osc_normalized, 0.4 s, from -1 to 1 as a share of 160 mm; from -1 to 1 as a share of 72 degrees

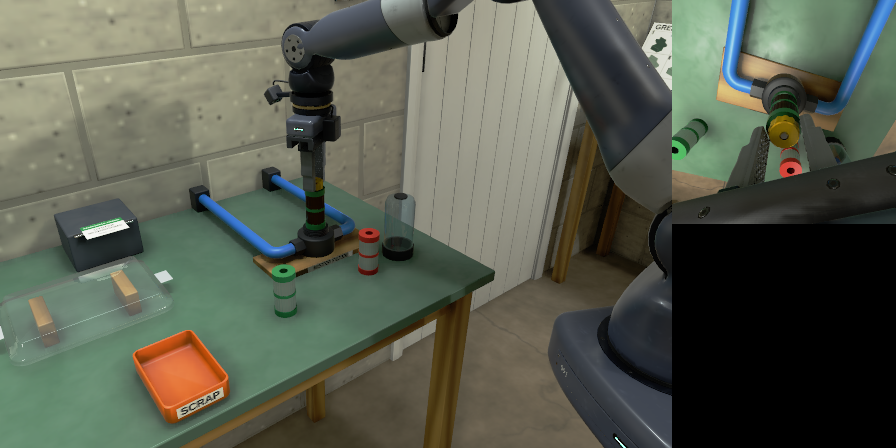R 434 -426 950, 0 0 -100, -51 -86 0, 34. Base. Camera 555 407 1305, -17 -87 -47, -98 19 -1

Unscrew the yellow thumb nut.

[0.002, 0.005, 0.000, -0.005, 0.000, -0.037, 1.00, 0.000, 0.000, 0.000]
